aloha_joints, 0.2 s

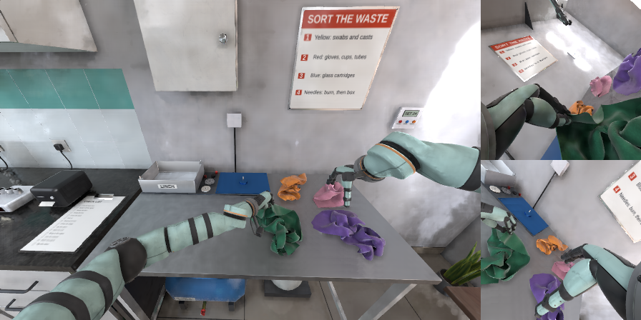R joints 93 87 -80 117 -125 75 -143, 486 -280 276, 0 0 -100, 100 0 0, 81, tips 13 -10 103, 18 89 104, 3 89 105. L joints 60 21 -63 78 6 -26 69, 586 -109 125, 47 -44 -76, -56 52 -64, 0, tips 13 -32 106, 18 -42 105, 4 -43 106. Torso joints 333. Base. Head 2 27. Camera 109 1 599, 87 2 -50, 3 -100 0
[1.043, 0.360, -1.092, 1.356, 0.113, -0.458, 1.200, 0.00, 0.013, -0.032, 0.106, 0.018, -0.042, 0.105, 0.004, -0.043, 0.106, 1.625, 1.516, -1.404, 2.050, -2.189, 1.303, -2.495, 1.00, 0.013, -0.010, 0.103, 0.018, 0.089, 0.104, 0.003, 0.089, 0.105, 0.333, 0.000, 0.000, 0.000, 0.026, 0.473]

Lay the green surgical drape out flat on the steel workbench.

[1.114, 0.457, -1.125, 1.473, 0.220, -0.527, 1.242, 0.00, 0.017, -0.066, 0.088, 0.015, -0.020, 0.094, 0.004, -0.032, 0.100, 1.623, 1.516, -1.405, 2.050, -2.190, 1.301, -2.494, 1.00, 0.013, -0.010, 0.103, 0.018, 0.089, 0.104, 0.003, 0.089, 0.105, 0.333, 0.000, 0.000, 0.000, 0.026, 0.473]
